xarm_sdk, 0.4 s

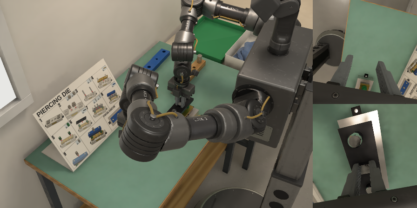R 401 -38 975, 2 0 -100, -99 13 -2, 17. L 389 370 1157, 0 0 -100, 99 -13 0, 45. Base. Camera -41 1042 2119, 33 -63 -70, -89 -45 -2
right.set_servo_cartesian([401.4, -38.1, 975.2, -178.8, -0.1, -97.5])
right.set_gripper_position(134)
left.set_servo_cartesian([388.7, 369.6, 1156.6, 179.9, 0.0, 82.5])
left.set_gripper_position(351)
base.move(0.0, 0.0, 0.0)

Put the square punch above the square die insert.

right.set_servo_cartesian([402.1, -37.2, 973.7, -178.8, -0.1, -97.5])
right.set_gripper_position(250)
left.set_servo_cartesian([389.4, 370.1, 1156.3, 179.9, 0.0, 82.5])
